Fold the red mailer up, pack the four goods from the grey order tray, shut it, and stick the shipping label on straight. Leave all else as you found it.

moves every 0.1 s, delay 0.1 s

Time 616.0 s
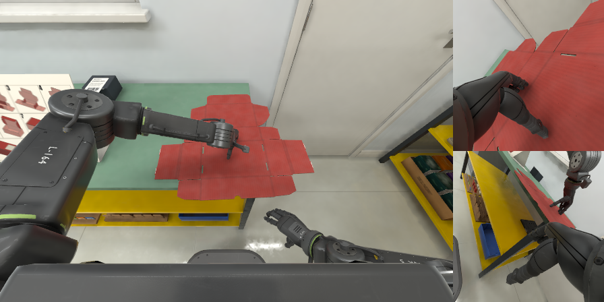C555 R540647276489599513440483578080t525497605i518592603m503593605r490591602l476588586e625575236 L505633350500600502470502405081t512511603i518411604m503410605r489410602l476412586e430560311 E500554

Rt504571460i503518485m501527484r496526482l491516486
Rt485548471m501514490r497518485l492512489
Ri501503496m500508492r498509491
Rt490509495i501503497l498503497
Rt494504498
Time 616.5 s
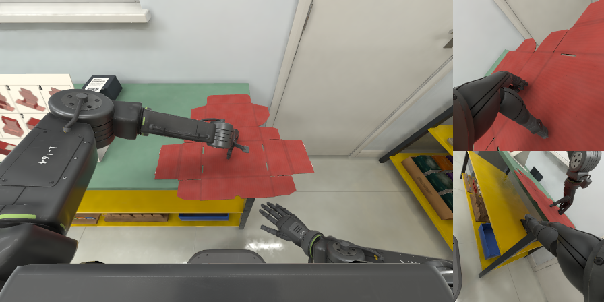C555 R541647276489599513440483578026t552584564i522618585m504627588r485620584l468599576e625575236 L505633350500600502470502405081t512511603i518411604m503410605r489410602l476412586e430560311 E500554

R499501502501499501500t497502500m500501499
R498501505501497501500i500502497l500501499
R496503509502495502500i500502497
R494504513503494503500
R493504516504493503500l500500499
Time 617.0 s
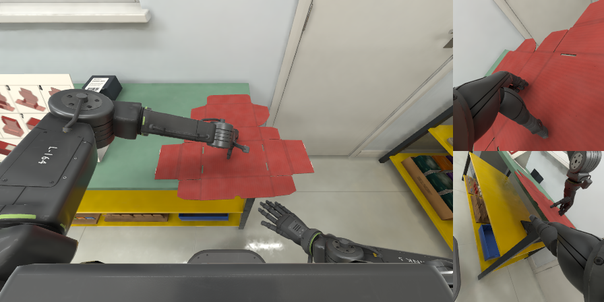C555 R540648278488598514438481576024t547587563i522619583m503629585r485621582l467601574e625575237 L505633350500600502470502405081t512511603i518411604m503410605r489410602l476412586e430560311 E500554

R493505517504492503500
R492505517504492503500
R493505516503492504500l499503496 Lm500510501
R495499515503490503500
R497493513502489502500r500501499
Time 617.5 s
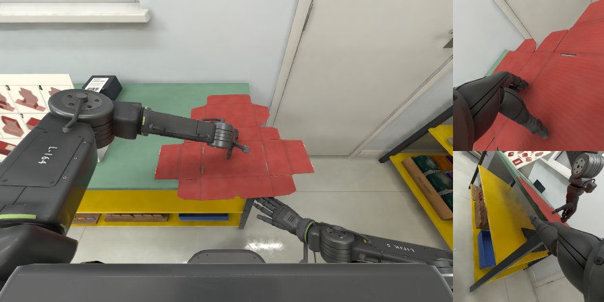C555 R537650285481597517431474568024t547587563i522619583m503629585r485621583l467600576e623579239 L505633350500600502470502405081t512511603i518411604m503410605r489410602l476412586e430560311 E500554

R498486509501490501500
R499483504 Lt501499500
R499481502r499501498 Lm501507501
R499480502 L498504498
R499480503 Lm501505501
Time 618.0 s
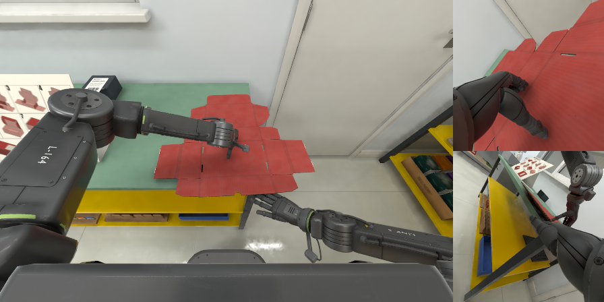C555 R536645289478596517424472559024t547587563i522619583m503629585r486621583l467601574e625575243 L505633350500600501470500405081t512512603i518411604m503414605r489410602l476412586e430559311 E500554

R499480504 Lt501498501m500503501
R499481507 Lm500502501
R499482509r500504496 Lt501497501m500501501
R499484511 Lt502497501m500499501
R499484513r499503496
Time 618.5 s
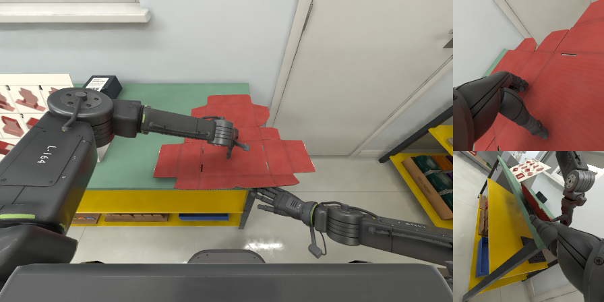C555 R536638291478596516424473559024t547587563i522619583m503629585r486621583l467601574e626570244 L505633350499600499470499405081t512512603i518411604m504415606r489410602l476412586e430559311 E500554

R499485515500500499500r498503496 Lt502497501m499498500
R499486517499500498500r498503496l498504494 Lm500498500
R499487518498500496500r498504495l498505493 Lm500497500
R499487518497500495500r498504495l498505493 Lm500497499
R499488518497500494500r497505494l498506492 Lt502499500m500497499
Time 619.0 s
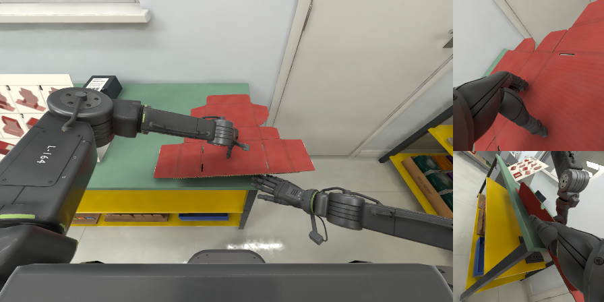C555 R536633297480597514423476559024t547587563i522619583m503629586r486620584l468599577e626569248 L505633350499600499470499405081t512509603i518411604m503413606r489410602l476412586e430559312 E500554

R500490518496500494500l498505492
R500493516497500495500r497505494l498504492 Lt501502499m501500500
R499496513497500496500 Lm502501501
R498498508r496504494l498500497 Lt500503498
Rr496503496l498503495 Lt500502499
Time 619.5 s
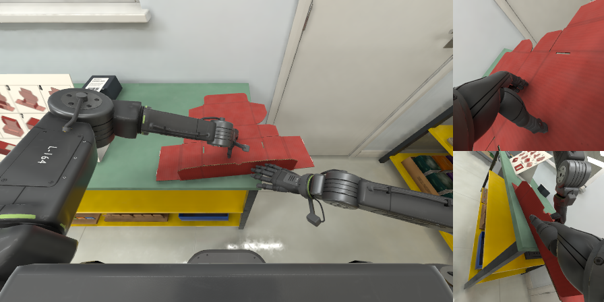C555 R537629303487599509421485560024t547587563i522619583m503629586r486622582l466604570e625569253 L505633350500600500471500404081t514506604i518411604m502408605r489410602l476412586e430559311 E500554

Rr496501497l500500502 Lt500501500m502502501
Rr496500498l501499503 Lt502500501m503503501
Ri500501498r496502496l501498504 Lt501500500m503504501
Ri500502497l501497504 Lt499500500
Rr496502497l500499501 Lm503505501
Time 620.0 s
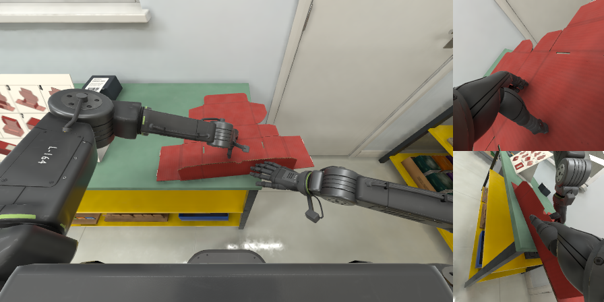C555 R537629304488599508421486560024t547587563i522619583m503629586r486621581l466604570e624570254 L505633350500600501471501404081t515507604i518411604m503408605r489410602l476412586e430560311 E500554

Rr496503496 Lt498499500
R500501499r496502497 Lt498499500m502505501
R501501497 Lm502506501
R503501492 Lt497499500
R505501487r496502498
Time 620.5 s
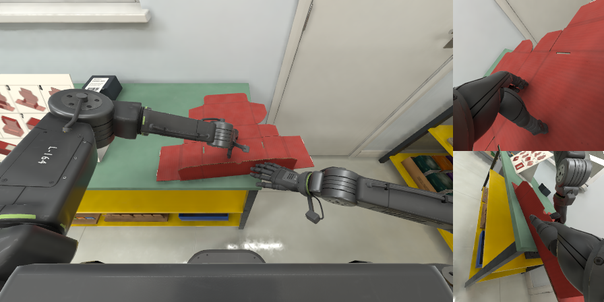C555 R537629304488599508421486560024t547587563i522619583m503629586r486622580l466603571e624570254 L505633350500600501471501404081t515507603i518411604m504409605r489410602l476412586e430560311 E500554

R507502484 Lm502506502
R509502484r496501500 Lm502507502
R512503487
R515504489r497501499 Lt498499500m501507502
R517504491 Lm501508502
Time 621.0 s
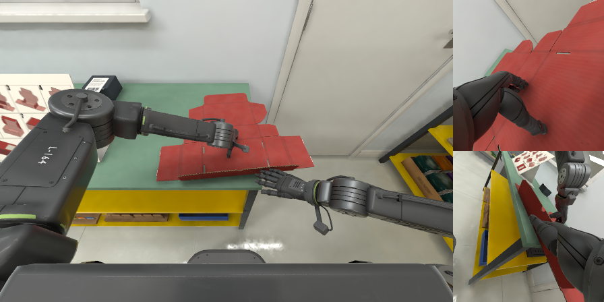C555 R541630298488599508421486560024t547587563i522619583m503629586r484623580l466603571e626566249 L505633350500600501471501404081t513507603i518411604m504409605r489410602l476412586e430560311 E500554

R517504491r498500500
R515503492
R511502493
R507501495r500499500 Lt500499500m501508502
Rr501500500l500501500
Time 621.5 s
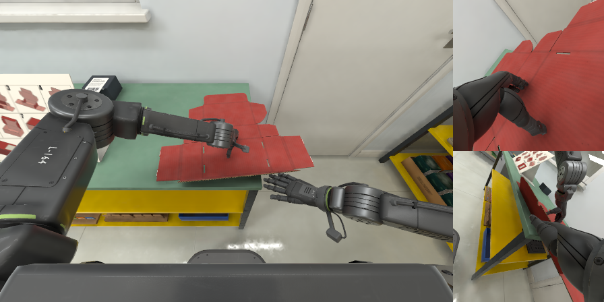C555 R547631295488599508421486560024t547587563i522619583m503629586r482623581l466603571e628559243 L505633350500600502471501404081t512506603i518411604m504409605r489410602l476412586e430560311 E500554

R501500499r502499501 Lm501509501
Rr502500501 Lt501500500
Rl500499501
Rl500498502
Rr501500499 Lt501501501m501509502
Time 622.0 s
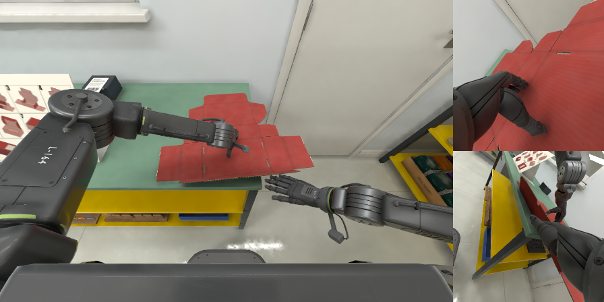C555 R548631294488599508422486560024t547587563i522619583m503629586r485622582l467603572e628558243 L505633350500600502471501404081t512507603i518411604m504410605r489410602l476412586e430560311 E500554

Rl500500499 Lt500503501
Rr500501498l499501498 Lt500503500
Ri500501498r500501499l499502497 Lt500503499
Ri500502498r500502498l499501498
Rl499501499
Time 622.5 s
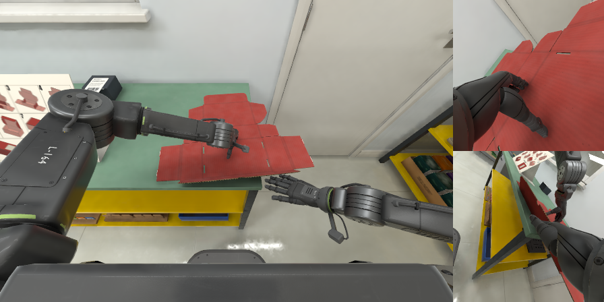C555 R548631294488599508422486560024t547587563i522619583m503629586r485621583l467602572e628558243 L505633350500600502471502404081t512510603i518411604m504410605r489410602l476412586e430560311 E500554

R500501496i501503497r500502498 Lt501501500
R502504492i501502497l499501499 Lm500509502
R504506488
R504507487i500499501l500501499 Lm500510502
R504508486
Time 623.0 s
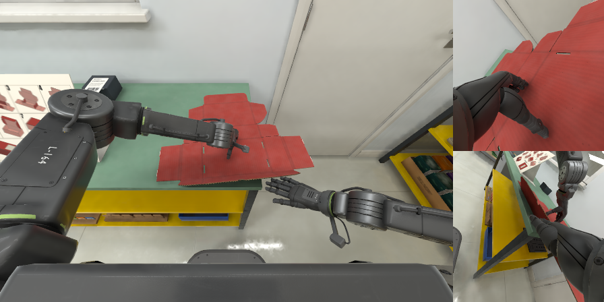C555 R549633292488599508422486560026t547587563i523622579m503629586r485622581l466603571e628557242 L505633350500600502470502404081t513511603i518411604m503410605r489410602l476412586e430560311 E500554

R503508486l501500500
R501506489 Lt500499500
hold
hold
hold
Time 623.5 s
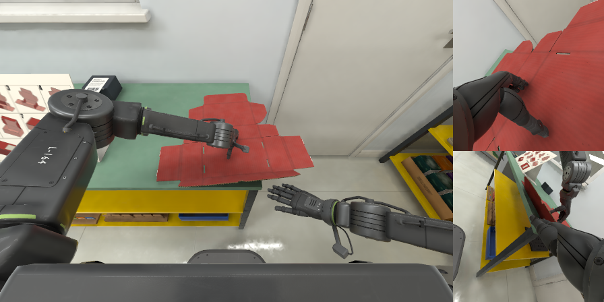C555 R550635288488599508422486560025t547587563i523621581m503629586r485622581l467603571e628556240 L505633350500600502470502405081t513510603i518411604m503410605r489410602l476412586e430560311 E500554

hold
R497501499501500500500 L499500498
R494502500501501501500 L500497499
R491502501502501502500 L502494502
R489502502502501502500 L505493506
R488502501502501502500 L507494510m500499500
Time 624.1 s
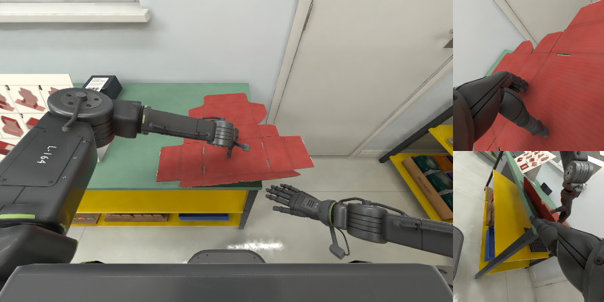C555 R548636288487599510422484561025t547587563i523621581m503629586r485622581l467603571e628557241 L506632350500600501470500405081t513510603i518411604m504418607r489410602l476412586e430559311 E500554

R487503501503502502500 L509496512m500493499
R487503501503502503500 L509498513m500492498e515498503
R487503501503502503500 L510499513
R487503501503502503500 L510499514m500497499
R486503502503502503500 L510500514
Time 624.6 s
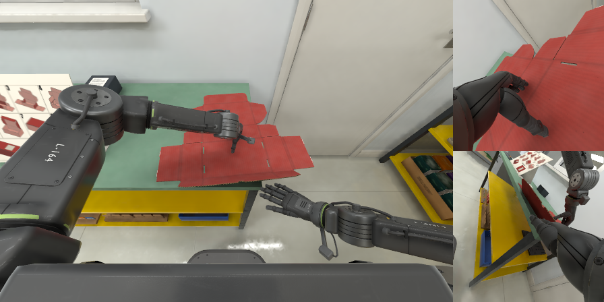C555 R543638289484598513425479562025t547587563i523621581m503629586r485622581l467603571e627563243 L510631356499600500470500405081t513510603i518411604m504411605r489410602l476412586e435558312 E500554

R486503502503502503500 L509503512
R486503502503502503500 L507506509
R489502501 L504508506
R491502501501501502500 L502508503
hold
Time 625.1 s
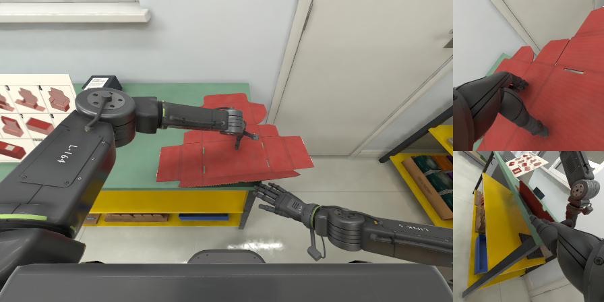C555 R537639290480596518427474563025t547587563i523621581m503629586r485622581l467603571e626569244 L513633360500600500470500405081t513510603i518411604m503411605r489410602l476412586e440560312 E500554

L500505499
Lm500498501
hold
Lm500497501
L499504499m501497501
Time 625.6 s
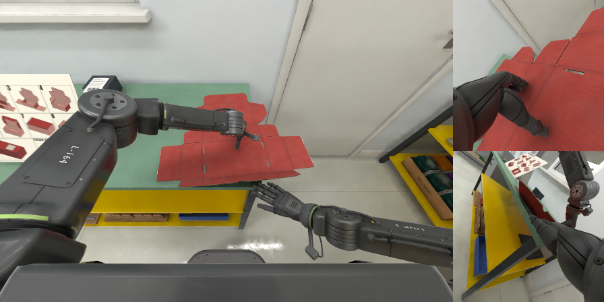C555 R537639291479596518428473563025t547587563i523621581m503629586r485622581l467603571e626571245 L514633361500600502470502404081t513510603i518411604m503412605r489410602l476412586e441561313 E500554

R499499500 Lm501496501
R497498502
R495496504500501500500
R492493507 Lm501495500
R491491509
R492490510500501499500
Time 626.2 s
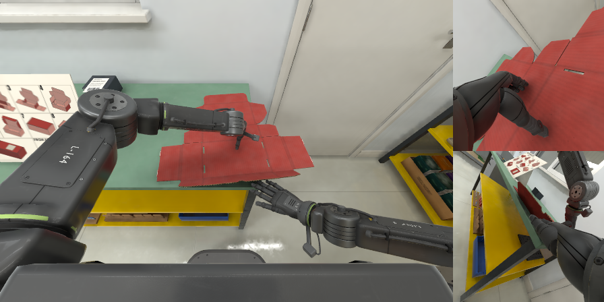C555 R535638293480596518428473564025t547587563i523621581m503629586r485622581l467603571e625572247 L514633361500600502471502404081t513510603i518411604m503412606r489410602l476412586e441561313 E500554

R494489510500501499500 Lm501494500
R496488511499501498500r499500500l499501500
R497488512r499500500l499500500 Lt500501500
R498489514498500498500r499500499 Lm501498500
R498490515497500496500l500500499e498496515
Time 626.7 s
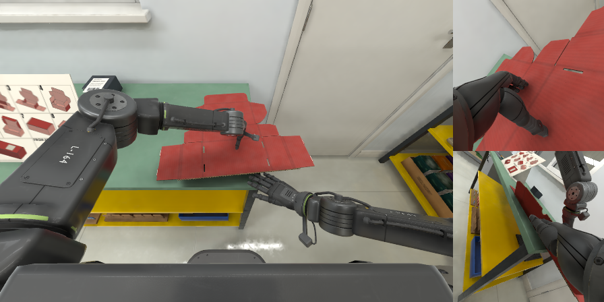C555 R533633297481597517428475565025t547587563i523621581m503629586r486621583l466603572e624573250 L514633361500600502471501404081t513510603i518411604m503408605r489410602l476412586e441561313 E500554

R498489515495500494500l500501500 Lm501499500
R498489514493500492500r498502497
R499489514492500491500r498503496 Lt500502499m501500500
R499490515491500490500r498503495
R499490515490500489500r497503494l500499500 Lm501501501
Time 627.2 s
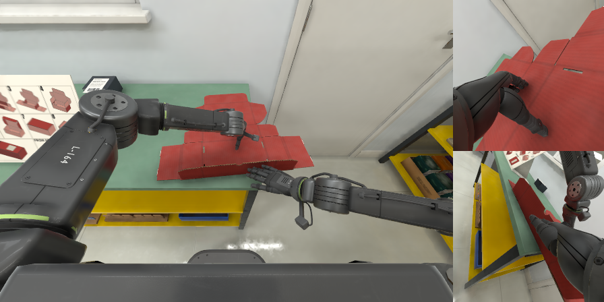C555 R533630303491599509426487567025t547587563i523621581m503629586r487619586l467603572e623572257 L514634361500600501471501404081t513509603i518411604m503408605r489410602l476412586e441561313 E500554

R498491515490500489500r496504494 Lm501502501
R498493513492500491500r496504493l499501499 Lt500502499m501505501
R498495510494500493500r495505492
R499497506r495506490l500501499 Lt501501499m501508502
Rr494506489 Lt501499500m501509502
